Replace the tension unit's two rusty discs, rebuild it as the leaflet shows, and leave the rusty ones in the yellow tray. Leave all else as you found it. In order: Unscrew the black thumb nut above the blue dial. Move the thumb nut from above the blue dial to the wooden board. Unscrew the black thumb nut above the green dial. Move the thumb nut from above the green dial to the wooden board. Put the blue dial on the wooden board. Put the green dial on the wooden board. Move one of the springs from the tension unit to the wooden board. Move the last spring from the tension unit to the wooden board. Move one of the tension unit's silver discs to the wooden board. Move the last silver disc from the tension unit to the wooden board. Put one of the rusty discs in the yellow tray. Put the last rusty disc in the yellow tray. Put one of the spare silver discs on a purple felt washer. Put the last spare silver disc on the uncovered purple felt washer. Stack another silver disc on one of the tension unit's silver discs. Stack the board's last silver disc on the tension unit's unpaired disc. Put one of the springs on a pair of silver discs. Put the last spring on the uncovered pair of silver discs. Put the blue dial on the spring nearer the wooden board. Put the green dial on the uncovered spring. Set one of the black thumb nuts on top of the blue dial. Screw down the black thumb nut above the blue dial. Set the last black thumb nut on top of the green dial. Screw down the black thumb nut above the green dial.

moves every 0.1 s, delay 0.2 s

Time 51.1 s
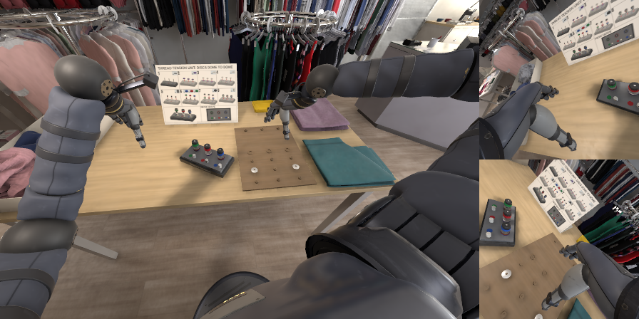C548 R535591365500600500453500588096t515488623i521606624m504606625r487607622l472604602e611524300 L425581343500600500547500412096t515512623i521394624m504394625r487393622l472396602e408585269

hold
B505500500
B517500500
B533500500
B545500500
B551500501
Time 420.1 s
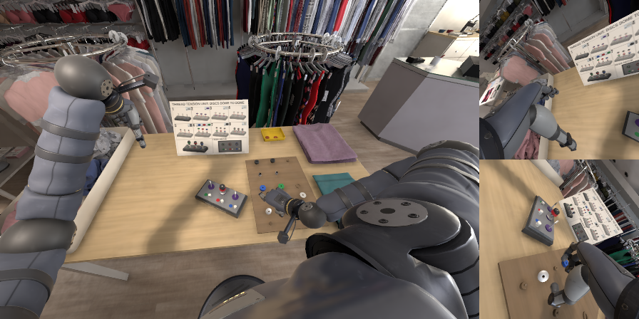C548 R533658321503596527427483567030t516516609i515580610m506543574r490540566l479539560e616569304 L425580343500600500547500412096t515512623i521394624m504394625r487393622l472396602e407585269

R500502496506486498500i500499500m500501500r500501500
R501502497506486498500
R502502498506486497500i500499500
R502502497506486497500
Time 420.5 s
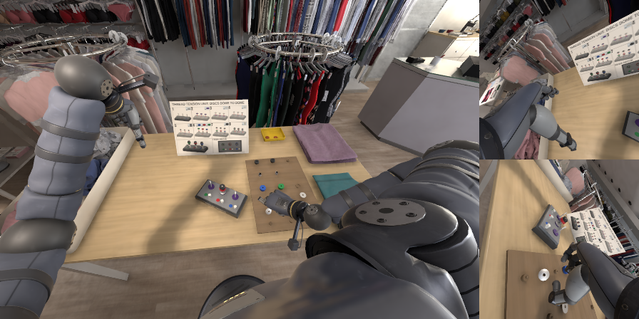C548 R534659320500593536414481548026t516518607i516576608m506543574r490540566l478539559e617568302 L425581343500600500547500412096t515512623i521394624m504394625r487393622l472396602e407585269

R502501496506486498500m500499500
R502502497506486498500
R501502498506486498500
R501502498507486498500
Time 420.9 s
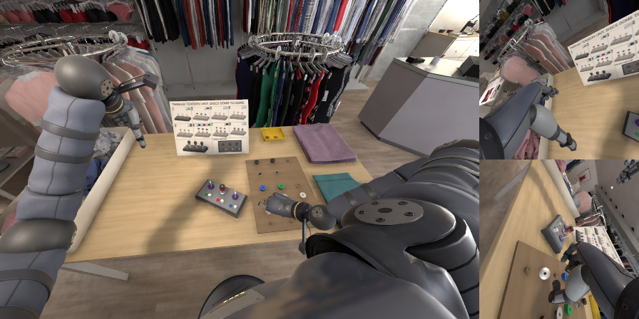C548 R534660319494589545405481526026t516519607i516575608m506544574r490541566l478539559e618566301 L425581343500600500547500412096t515512623i521394624m504394625r487393622l472396602e407585269

R501502497507487497500
R501502497506487497500
R502501498506486498500
R502501499506486498500
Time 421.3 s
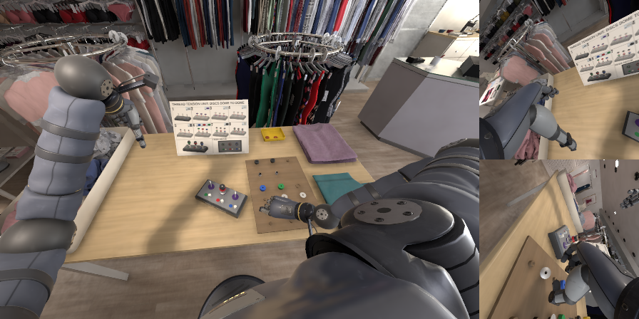C548 R534661318488585552401483504025t516519607i516575608m506543574r490541566l478539559e619564300 L425580343500600500547500412096t515512623i521394624m504394625r487393622l472396602e407585269

R501501499506486498500
R501501499506486498500
R501502498506486497500t500501500i500499500
R502502498506487497500
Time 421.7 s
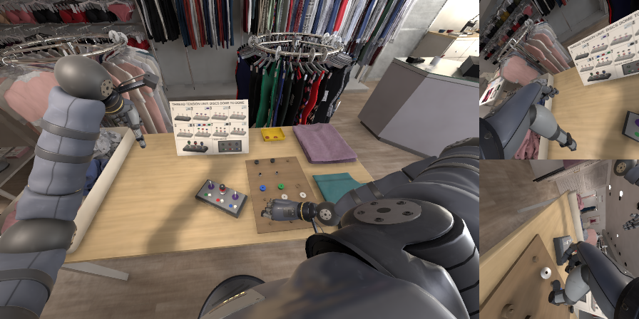C548 R535661318479580556403488481025t516519607i516575608m506543574r490541566l478539559e620563299 L425580343500600500547500412096t515512623i521394624m504394625r487393622l472396602e407585269

R501502498506488498500
R500502499505490498500t501500500
R500503500503492498500i500499500
R499507502502495499500i500500499
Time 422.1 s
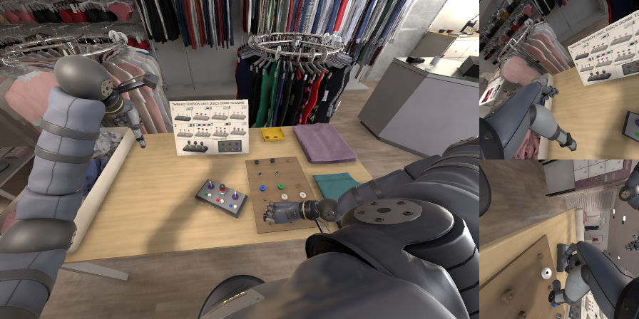C548 R535662317470576558408494461024t516520607i516574608m506543574r490541566l478539559e620562299 L425580343500600500547500412096t515512623i521394624m504394625r487393622l472396602e407585269

R497510504501497500500i500499500
R497512505t500501500
R497513507t500500499e492509511
R497510506t500503499i501498499m500500499r500500499e493507509
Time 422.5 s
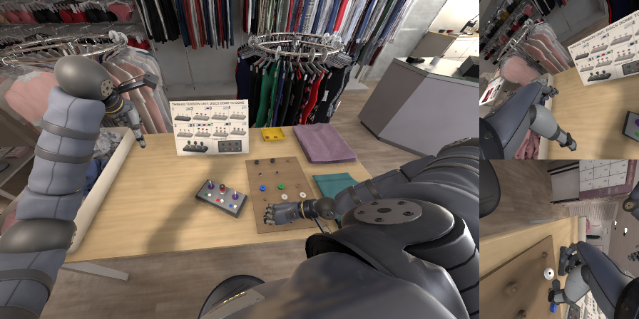C548 R535665318466574558412497452024t517519607i517573607m506543574r490541566l478539559e619564300 L425580343500600500547500412096t515512623i521394624m504394625r487393622l472396602e407585269

R498506505t500501500i500501500m500501500r500499500
Ri500501500
hold
hold
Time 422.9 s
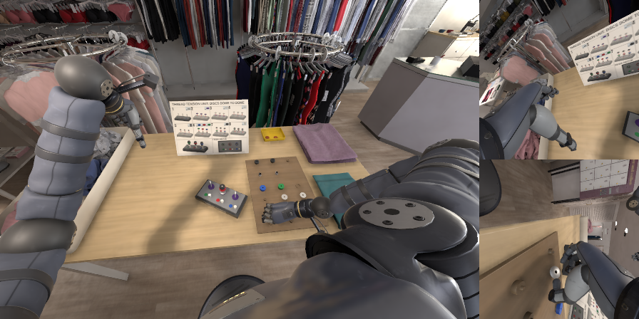C548 R534669320466574558412497452021t517521606i517572607m506543574r490540566l478539559e616568303 L425581343500600500547500412096t515512623i521394624m504394625r487393622l472396602e407585269

hold
hold
Rm500499500
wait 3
R499501501i500499500
Rt500501500
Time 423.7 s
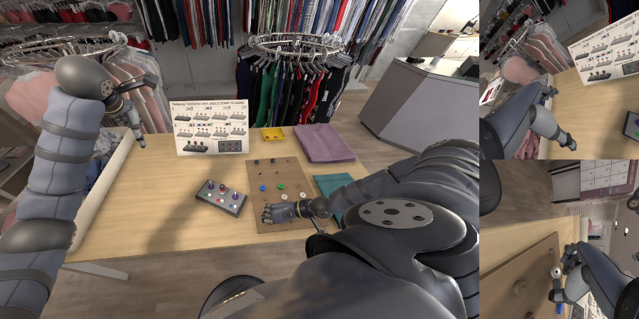C548 R534669320466574558412497452022t517521607i517573607m506543574r490540566l478539559e616568303 L425580343500600500547500412096t515512623i521394624m504394625r487393622l472396602e407585269

R498502502t500503499i500497499m500500499r500501499
R498502503t500501500i500499500m500501500r500501500
R498503503t500502500i500498500m500500499r500500499
R498503502t500499500i500501500m500500501r500500501
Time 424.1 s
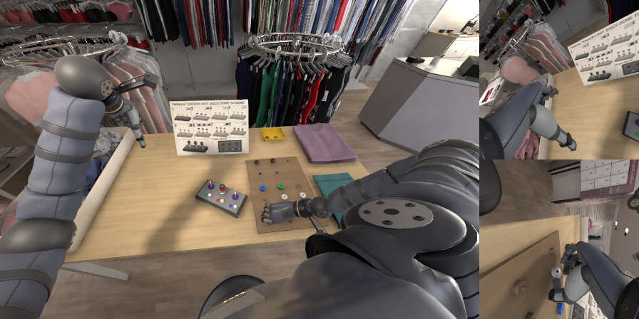C548 R533670321466574558412497452020t517523606i517571607m506543574r490540566l478539559e616568304 L425580343500600500547500412096t515512623i521394624m504394625r487393622l472396602e407585269

R498502502t500502500i500498500m500500499r500500499
R499502502t500499500i500500501m500500501r500500501
Rt500499500
Rt500499500i500501500
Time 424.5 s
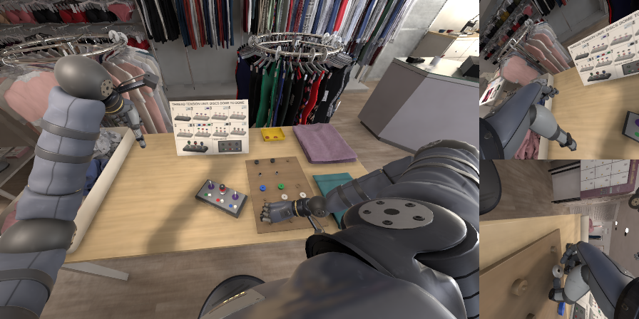C548 R532671322466574558412497452019t517523606i517570607m506544574r490540565l478539559e615570305 L425580343500600500547500412096t515512623i521394624m504394625r487393622l472396602e407585269

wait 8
R500500501t500504500i500496500
Rt500502500i500498500m500500499r500500499
R500500500t500502500i500497500
hold
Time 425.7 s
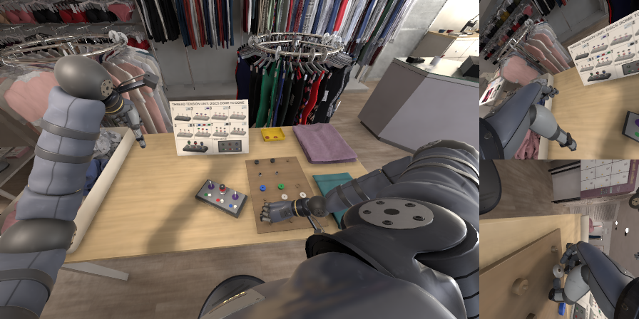C548 R532671323466574558412497452019t517523606i517570607m506543575r490540566l478539559e615570305 L425580343500600500547500412096t515512623i521394624m504394625r487393622l472396602e407585269

Rt501503499i501496499m500500497r500500498l501500498
Rt500499500i500499500m500500501r500500501l501500500
Rt500502499i500497499m500500499r500500499l500500499
Rt500503501i500496501m500500502r500500501l500500501
Rl500500501
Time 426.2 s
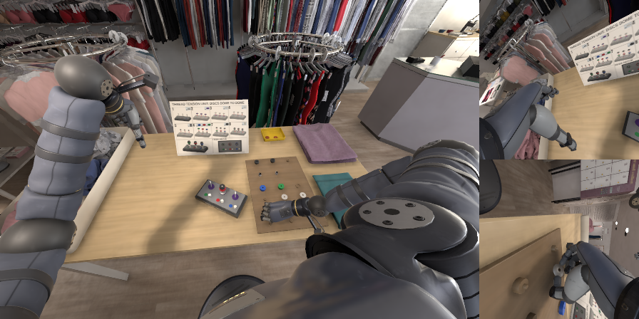C548 R532671323466574558412497452013t517526606i518566607m506543572r490540565l479539558e615570305 L425580343500600500547500412096t515512623i521394624m504394625r487393622l472396602e407585269

Rt500504501i500496501
Rt500501499i500498499m500501500
Rt501503498i501496497m500500497r500500497l500501498
Rl501500497
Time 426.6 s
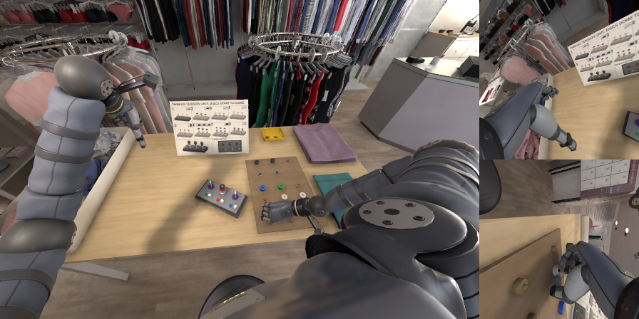C548 R532671323466574558412497452010t517528607i517564609m506543574r490540566l479539559e615570305 L425580343500600500547500412096t515512623i521394624m504394625r487393622l472396602e407585269

Rt501504499i501495498m500500497r500500497l501500497
Rt500504499m500500497r500500497l500500498
Rm500500497l500500498
Rm500500497r500500497l500500498
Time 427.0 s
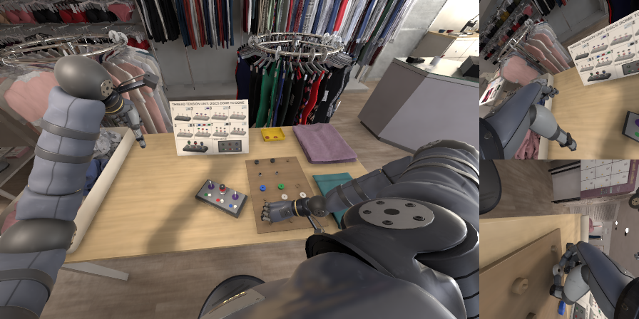C548 R532671323466574558412497452010t518529606i518564608m506543571r490540563l479539557e615570305 L425581343500600500547500412096t515512623i521394624m504394625r487393622l472396602e407585269

hold
Rm500501498r500501498l500501498
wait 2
Rm500500499r500502499
hold
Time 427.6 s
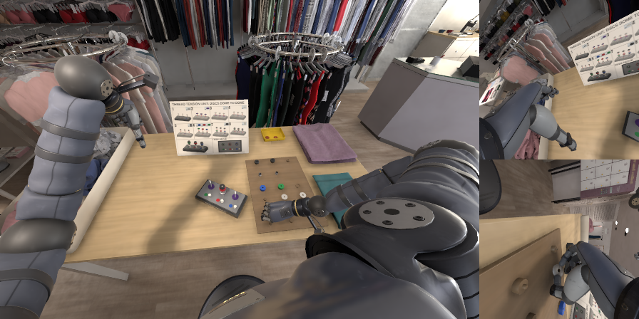C548 R532671323466574558412497452010t518529607i518564608m506544566r490542558l479540553e615570305 L425580343500600500547500412096t515512623i521394624m504394625r487393622l472396602e407585269

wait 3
R500500500
R500499500
R500498499
R500497499
R500497499
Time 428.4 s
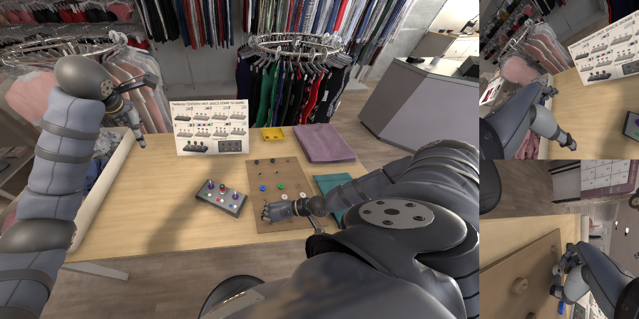C548 R532671323466574558412497452010t518529607i518564608m506544565r490542558l479540553e615570305 L425581343500600500547500412096t515512623i521394624m504394625r487393622l472396602e407585269

R500498499
R500499499
hold
hold
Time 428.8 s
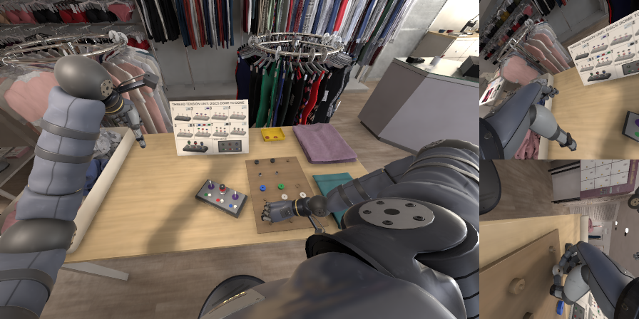C548 R532670322466574558412497452010t518529607i518564608m506544565r490542558l479540553e615569304 L425580343500600500547500412096t515512623i521394624m504394625r487393622l472396602e407585269

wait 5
R500498500500501500500
R500497500
R499496501499503501500
R498494502498504501500
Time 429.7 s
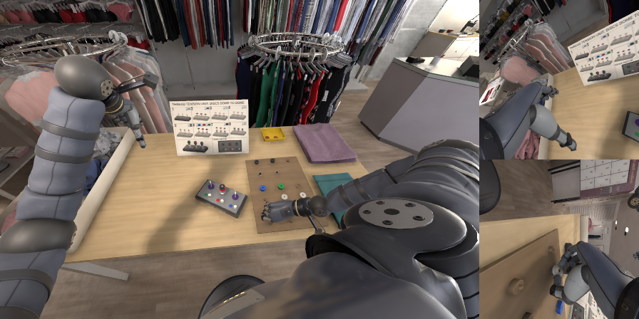C548 R532669322467574558412497453010t518529607i518564608m506544565r490542558l479540553e616569304 L425580343500600500547500412096t515512623i521394624m504394625r487393622l472396602e407585269

R498493502497504501500
R498493502497505501500
R499495502497506501500
R500497502497506501500
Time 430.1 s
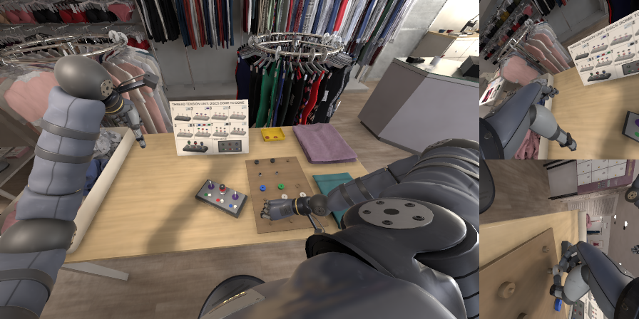C548 R532667323469576558409494458010t518529607i518564608m506544565r490542558l479540553e616568303 L425580343500600500547500412096t515512623i521394624m504394625r487393622l472396602e407585269

R499497503497507501500
R497497503496509501500
R497497502495511501500
R497497502494512502500
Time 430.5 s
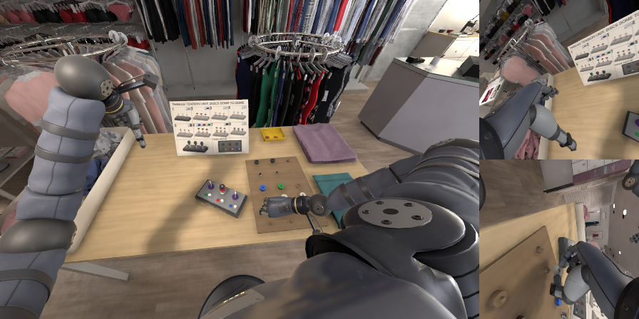C548 R531666324474578557405491469010t518529607i518564608m506544565r490542558l479540553e617567303 L425580343500600500547500412096t515512623i521394624m504394625r487393622l472396602e407585269

R495497503493512502500
R494496504493513502500
R495496505494514502500
R495497505494514502500
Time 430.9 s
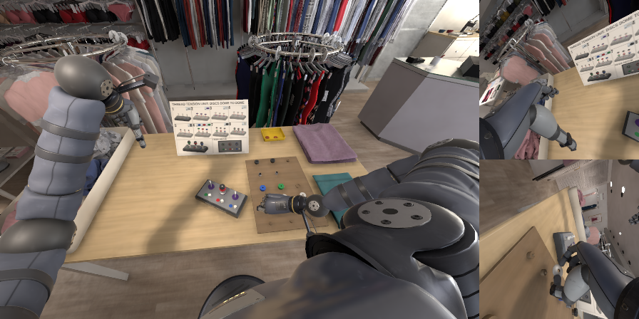C548 R530664325482583553402487488010t518529607i518564608m506544565r490542558l479540553e616568303 L425580343500600500547500412096t515512623i521394624m504394625r487393622l472396602e407585269

R495497505493513502500
R496497505493513502500
R496496505493514503500t499504498l500501500
R496496505493514503500
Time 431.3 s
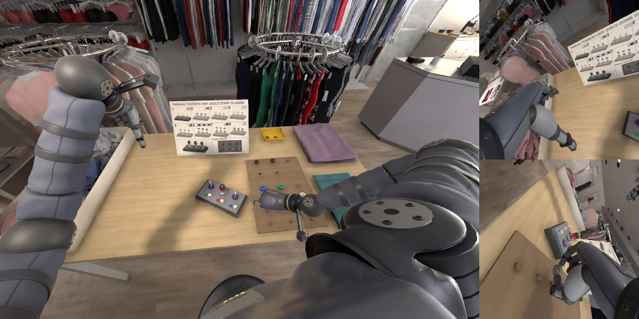C548 R528663327490588547402483510010t518529607i518564608m506544565r490542558l479540553e615569305 L425580343500600500547500412096t515512623i521394624m504394625r487393622l472396602e407585269

R496496504493514502500
R495496504494513502500
R495496504494513502500
R495497504493514502500
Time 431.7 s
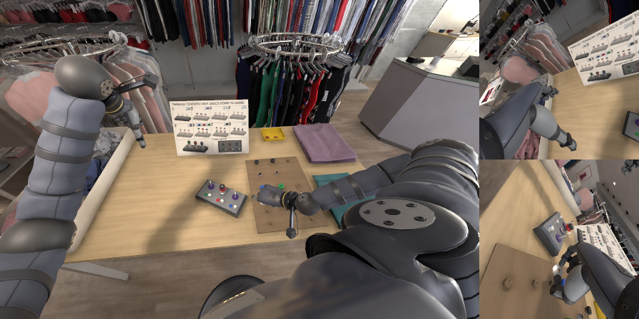C548 R527662329496592538407482533010t517529607i518564608m506544565r490542558l478541553e614570306 L425580343500600500547500412096t515512623i521394624m504394625r487393622l472396602e407585269

R494497504493514502500
R493496505493513502500
R490494506493513502500
R486492507493514502500e488504513
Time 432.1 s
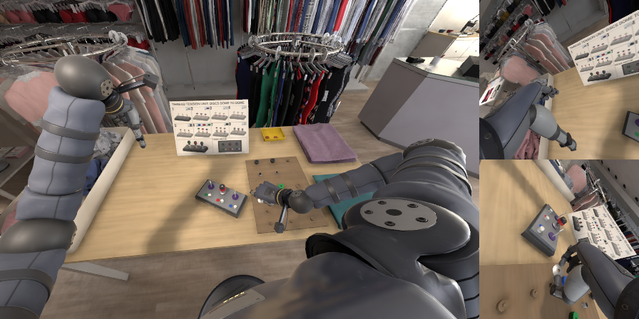C548 R524661331500596529417484553010t517529607i518564608m506544565r490542558l478541553e612572308 L425580343500600500547500412096t515512623i521394624m504394625r487393622l472396602e407585269

R481490506494514502500
R477488505494513502500
R476487505493513502500
R476487505493513502500
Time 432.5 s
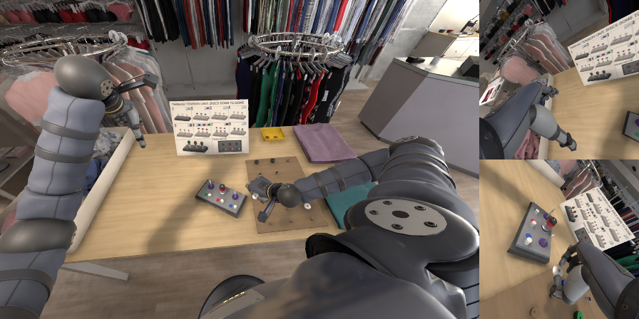C548 R517657333501598519430487571010t517529607i518564608m506544565r490542558l478541553e607574313 L425580343500600500547500412096t515512623i521394624m504394625r487393622l472396602e407585269

R478488504494512502500
R480490503494511501500
R482492504495510501500
R484494504496509501500
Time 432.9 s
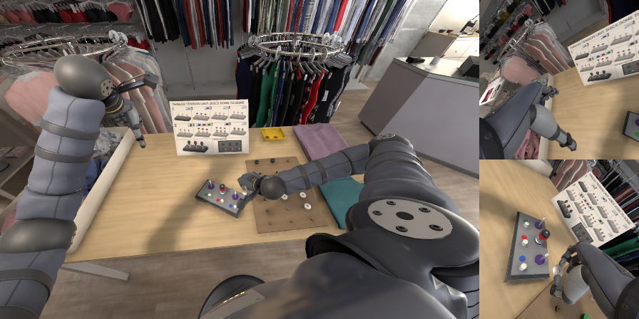C548 R507652334501600508445494584010t517529607i518564608m506544565r490542558l478541553e598578320 L425580343500600500547500412096t515512623i521394624m504394625r487393622l472396602e407585269

R488496503497506501500
R490499502498504501500
R490502501
R491505500500501500500
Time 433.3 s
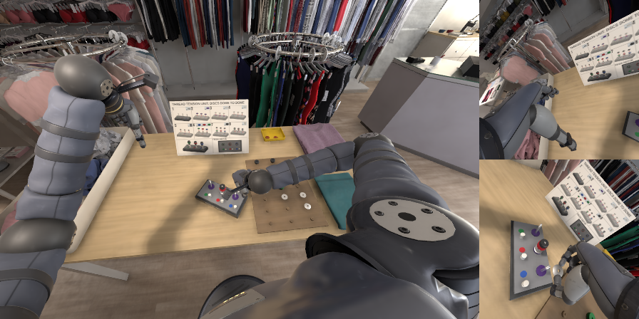C548 R501649336500600502456498590010t517529607i518564608m506544565r490542558l478541553e591580324 L425580343500600500547500412096t515512623i521394624m504394625r487393622l472396602e408585269

R493506500
R496506499
R499506499
R500505500e498499501
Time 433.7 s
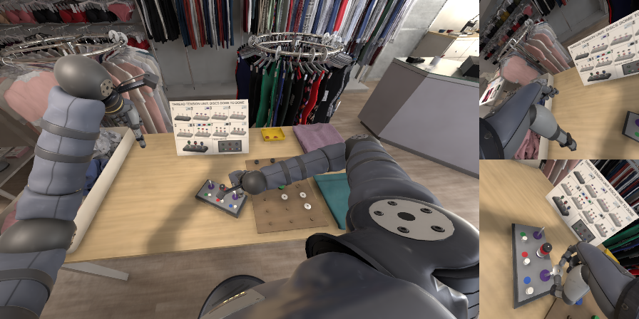C548 R497652336500600502457498590010t517529607i518564608m506544565r490542558l478541553e586583326 L425580343500600500547500412096t515512623i521394624m504394625r487393622l472396602e408585269

hold
hold
hold
R500500500
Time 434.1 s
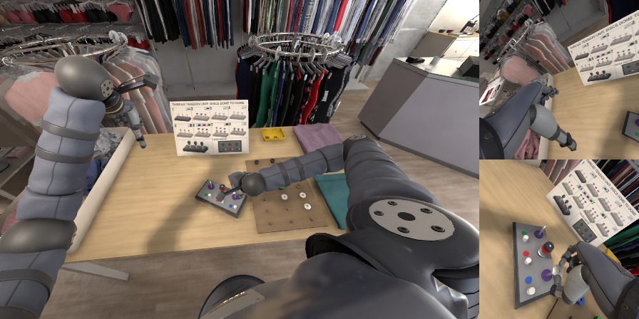C548 R497654336500600502457498590010t517529607i518564608m506544565r490542558l478541553e585583326 L425581343500600500547500412096t515512623i521394624m504394625r487393622l472396602e407585269

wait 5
R500502499
R500504500
R500505500
R501505500
R501505500
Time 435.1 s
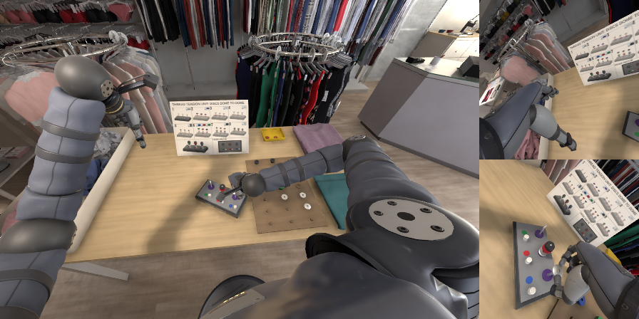C548 R497654336500600502457498590010t517529607i518564608m506544565r490542558l478541553e585584326 L425581343500600500547500412096t515512623i521394624m504394625r487393622l472396602e407585269

R500505500
R499506500
R499507500
R500508500
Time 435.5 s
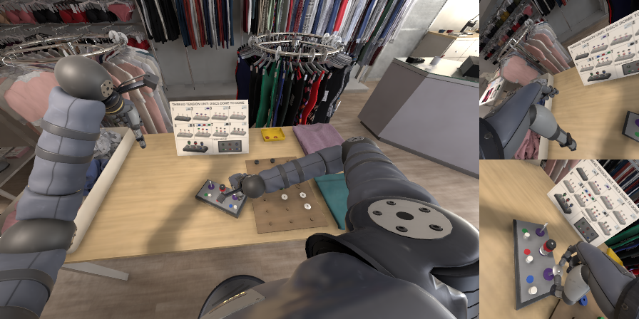C548 R497657336500600502457498590010t517529607i518564608m506544565r490542558l478541553e585585326 L425581343500600500547500412096t515512623i521394624m504394625r487393622l472396602e407585269

R500509499
R500509499
R500508500
R500507500
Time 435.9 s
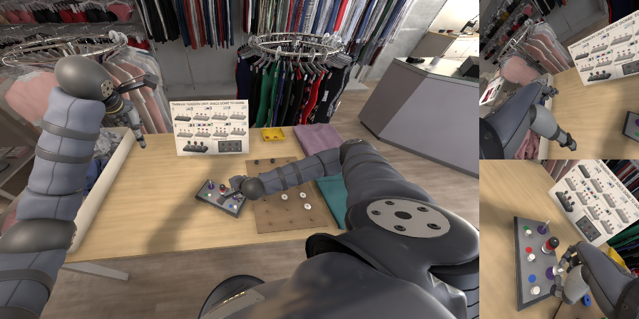C548 R497660336500600502457498590010t517529607i518564608m506544565r490542558l478541553e584587325 L425581343500600500547500412096t515512623i521394624m504394625r487393622l472396602e407585269

R500506500
R500504500
R501503500
R501504500
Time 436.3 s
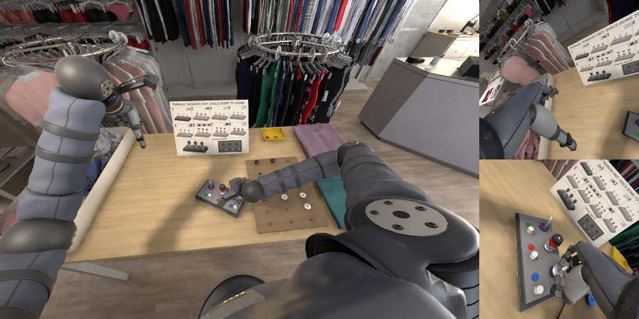C548 R497664336500600502457498590010t517529607i518564608m506544565r490542558l478541553e584588325 L425581343500600500547500412096t515512623i521394624m504394625r487393622l472396602e407585269

R500504500
hold
hold
hold
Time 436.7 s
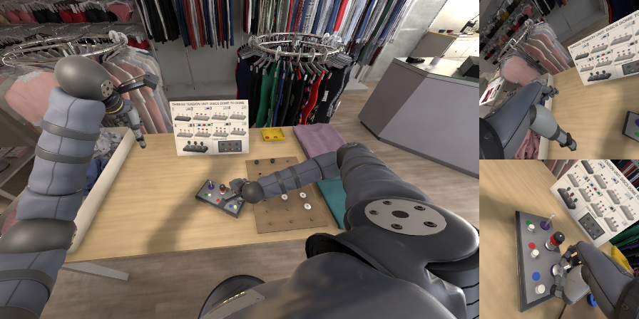C548 R497665336500600502457498590010t517529607i518564608m506544565r490542558l478541553e584589324 L425581343500600500547500412096t515512623i521394624m504394625r487393622l472396602e407585269

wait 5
Rt499502499i500497499
Rt500501500i500499500
R500500500t500498500i500501500
Rt500497500i500503500
hold
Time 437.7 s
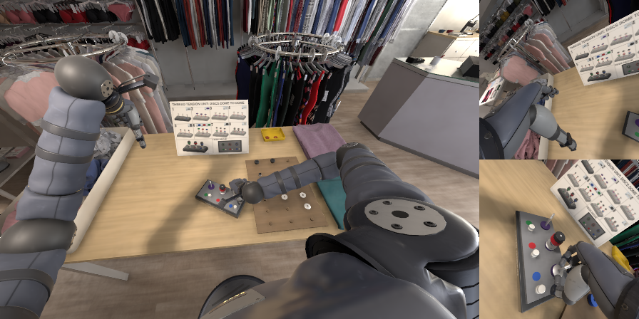C548 R497666336500600502457498590010t517529607i517564608m506544565r490542558l478541553e584589324 L425581343500600500547500412096t515512623i521394624m504394625r487393622l472396602e407585269

Rt500499500
Rt499496500i499505500m500499504r500498503l500498502
Rm500500506r500499504l500498503
Rt500497500i500503499m500500506r500500504l500499502
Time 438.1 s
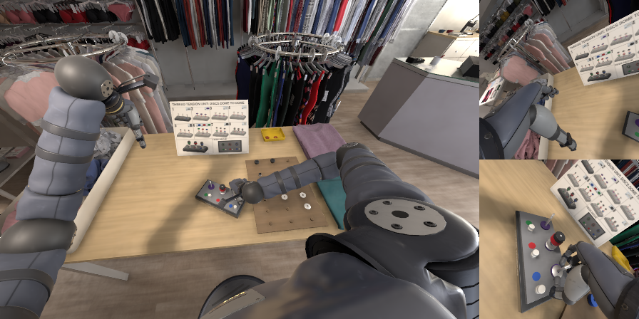C548 R497666336500600502457498590014t517526607i517567608m506544565r490542558l478541553e584589324 L425581343500600500547500412096t515512623i521394624m504394625r487393622l472396602e407585269

Ri500501499m500500505r500500504l501500502
Rr500500502
Rr500500502l500500502
Rr500500502l500500502
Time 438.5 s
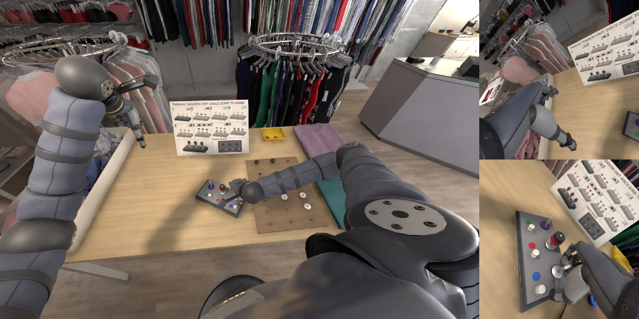C548 R497666336500600502457498590020t517523607i517571608m506543573r490541563l479540556e584589324 L425581343500600500547500412096t515512623i521394624m504394625r487393622l472396602e407585269

hold
Rr500499501l500500502
Rr500499501
hold
R500499500
R500497500
R500493500
R500488500
